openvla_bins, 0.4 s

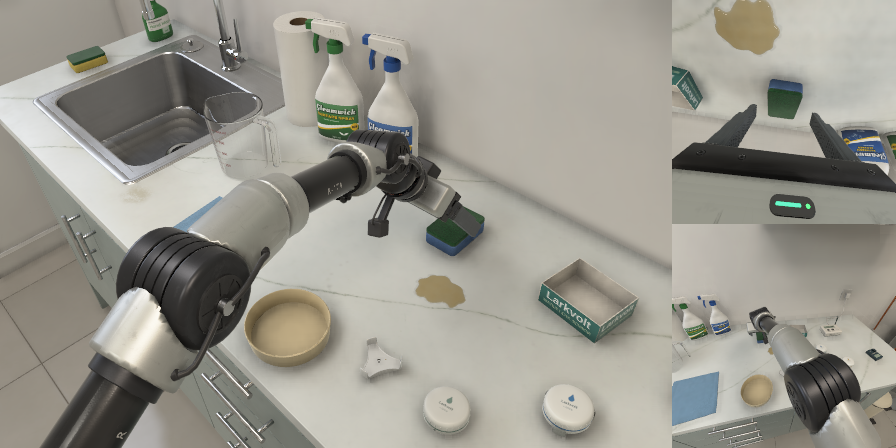R 191 -17 1052, 50 28 82, -70 -43 57, 100. Camera 769, -7 -74 -67

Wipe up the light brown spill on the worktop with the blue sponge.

136 137 141 128 128 128 199
